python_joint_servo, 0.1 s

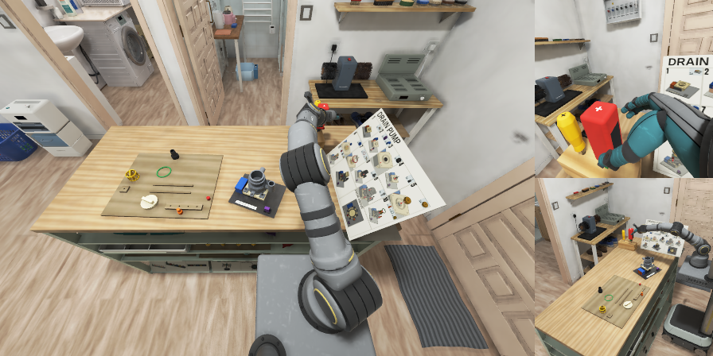R joints -28 50 -43 73 -28 28 136, 710 -83 193, 76 1 -64, 2 -100 0, 70, tips 13 -2 104, 20 81 105, 5 81 105. Torso joints 591. Base. Head 0 53. Camera 14 159 675, 60 0 -80, 0 -100 0
arm.servo_j([-0.495, 0.866, -0.748, 1.267, -0.483, 0.486, 2.382])
arm.gripper.move(0.070)
arm.move_thumb(0.013, -0.002, 0.104)
arm.move_index(0.020, 0.081, 0.105)
arm.move_middle(0.005, 0.081, 0.105)
torso.move(0.591)
base.move(0.000, 0.000, 0.000)
head.move(-0.001, 0.924)

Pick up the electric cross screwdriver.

arm.servo_j([-0.441, 0.945, -0.715, 1.160, -0.459, 0.504, 2.377])
arm.move_middle(0.005, 0.080, 0.105)
head.move(0.001, 0.924)
